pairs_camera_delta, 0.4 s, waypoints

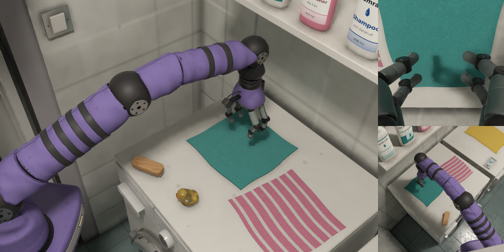R 163 -7 1203, 2 71 71, -62 -55 56, 62, tips 18 -39 147, 18 39 147, -18 39 147, -18 -39 147. Camera 941, -2 -71 -71

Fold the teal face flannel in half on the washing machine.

position x=-2 y=+51 z=+56 grip=+1 thumb thumb_x=+0 thumb_y=+0 thumb_z=+0 index index_x=+0 index_y=+0 index_z=+0 middle middle_x=+0 middle_y=+0 middle_z=+0 ring ring_x=+0 ring_y=+0 ring_z=+0
